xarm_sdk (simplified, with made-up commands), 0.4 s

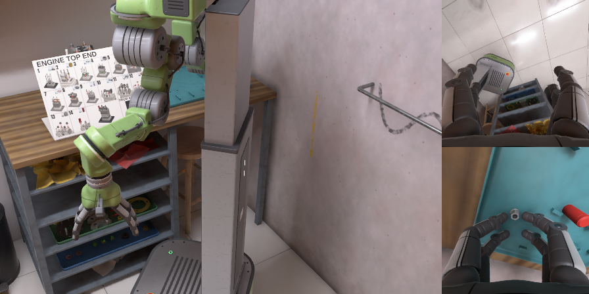R 39 -690 821, -4 -13 -99, 96 -28 0, 22, tips 18 -19 146, 18 18 146, -18 19 147, -18 -19 147. L 95 468 924, 0 0 -100, 93 37 0, 126, tips 18 74 147, 18 -74 147, -18 -74 147, -18 74 147. Base. Camera -389 1312 1782, 18 -82 -54, -97 -23 2
right.set_servo_cartesian([39.3, -690.0, 821.3, 180.0, 8.0, 73.9])
right.set_gripper_position(145)
right.move_thumb(18.0, -19.2, 146.3)
right.move_index(18.4, 18.4, 146.2)
right.move_middle(-18.4, 18.7, 146.6)
right.move_ring(-18.4, -18.6, 146.6)
left.set_servo_cartesian([95.1, 468.1, 924.4, 179.9, 0.1, 111.8])
left.set_gripper_position(850)
left.move_thumb(18.4, 74.0, 146.6)
left.move_index(18.4, -74.1, 146.5)
left.move_middle(-18.4, -74.1, 146.5)
left.move_ring(-18.4, 74.1, 146.5)
base.move(0.0, 0.0, 0.0)

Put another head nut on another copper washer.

right.set_servo_cartesian([39.3, -689.4, 817.8, 180.0, 8.0, 73.9])
right.set_gripper_position(98)
right.move_thumb(18.0, -15.1, 146.3)
right.move_index(18.4, 14.4, 146.1)
right.move_middle(-18.4, 13.7, 146.6)
right.move_ring(-18.4, -13.6, 146.6)
left.set_servo_cartesian([95.1, 468.4, 924.2, 179.9, 0.1, 111.8])
